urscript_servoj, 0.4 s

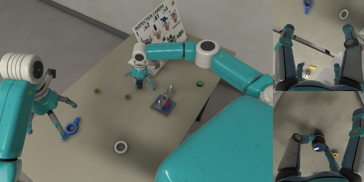R joints 86 27 -80 56 92 -81 -62, 584 -126 41, 0 0 -100, -30 96 0, 26, tips 0 -19 123, 88 0 115, 0 20 123, -88 0 115. L joints 96 74 -57 92 -71 115 -44, 441 336 342, 0 0 -100, 0 -100 0, 126, tips 0 73 123, 73 0 123, 0 -73 123, -73 0 123. Torso joints 406. Camera 17 344 897, 49 -39 -78, -62 -78 0
servoj([1.4976, 0.4736, -1.4043, 0.9709, 1.6058, -1.4132, -1.0859]) # right
rq_move(202) # right
set_thumb([0.000, -0.019, 0.123]) # right
set_index([0.088, 0.000, 0.115]) # right
set_middle([0.000, 0.020, 0.123]) # right
set_ring([-0.088, 0.000, 0.115]) # right
servoj([1.6834, 1.2890, -0.9911, 1.6050, -1.2324, 2.0103, -0.7700]) # left
rq_move(0) # left
set_thumb([0.000, 0.073, 0.123]) # left
set_index([0.073, 0.000, 0.123]) # left
set_middle([0.000, -0.073, 0.123]) # left
set_ring([-0.073, 0.000, 0.123]) # left
set_torso([0.406])

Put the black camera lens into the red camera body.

servoj([1.5073, 0.4827, -1.3976, 0.9823, 1.6102, -1.4268, -1.0988]) # right
rq_move(231) # right
set_thumb([0.000, -0.006, 0.117]) # right
set_index([0.081, 0.000, 0.119]) # right
set_middle([0.000, 0.001, 0.113]) # right
set_ring([-0.081, 0.000, 0.119]) # right
servoj([1.6833, 1.2896, -0.9910, 1.6059, -1.2321, 2.0101, -0.7697]) # left
